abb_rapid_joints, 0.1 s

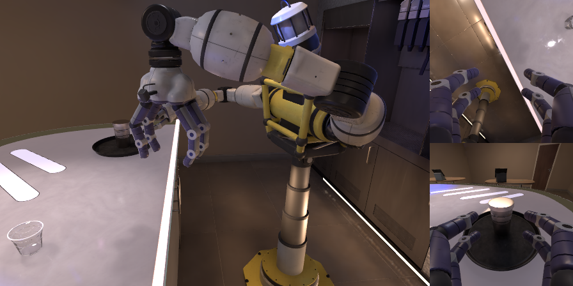R joints 64 77 -66 125 23 -39 156, 829 -460 135, 95 20 -26, 20 -98 0, 119, tips 29 -72 234, 29 72 234, -29 73 234, -29 -72 234. L joints 124 39 -104 68 -68 107 -12, 779 470 299, 0 0 -100, 77 -64 0, 115, tips 30 70 234, 29 -71 234, -29 -70 234, -29 71 234. Torso joints 569. Camera 872 1213 595, -27 -90 -34, -96 29 0
T_ROB_R: MoveAbsJ [64.2,76.8,-65.7,124.9,22.7,-38.7,156.3], vmax, fine, tool0;
T_ROB_R: g_MoveTo 119.0;
T_ROB_R: Set_thumb [29.5,-72.5,234.3];
T_ROB_R: Set_index [29.5,72.1,234.1];
T_ROB_R: Set_middle [-29.5,72.6,233.9];
T_ROB_R: Set_ring [-29.5,-72.5,234.2];
T_ROB_L: MoveAbsJ [124.3,39.4,-104.2,67.7,-68.5,107.1,-11.6], vmax, fine, tool0;
T_ROB_L: g_MoveTo 115.4;
T_ROB_L: Set_thumb [29.5,70.5,234.3];
T_ROB_L: Set_index [29.5,-70.5,234.2];
T_ROB_L: Set_middle [-29.5,-70.4,234.5];
T_ROB_L: Set_ring [-29.5,70.6,234.3];
Set_torso [568.7];

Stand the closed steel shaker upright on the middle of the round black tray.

T_ROB_R: MoveAbsJ [65.0,77.5,-65.4,125.4,24.5,-38.7,155.2], vmax, fine, tool0;
T_ROB_R: g_MoveTo 119.3;
T_ROB_R: Set_thumb [29.5,-72.7,234.3];
T_ROB_R: Set_index [29.5,72.5,234.1];
T_ROB_R: Set_middle [-29.5,72.5,233.8];
T_ROB_R: Set_ring [-29.5,-72.8,234.1];
T_ROB_L: MoveAbsJ [124.3,39.3,-104.2,67.6,-68.5,107.2,-11.7], vmax, fine, tool0;
T_ROB_L: g_MoveTo 115.8;
T_ROB_L: Set_thumb [29.5,70.7,234.3];
T_ROB_L: Set_index [29.5,-70.9,234.2];
T_ROB_L: Set_middle [-29.5,-71.5,234.5];
T_ROB_L: Set_ring [-29.5,70.9,234.3];
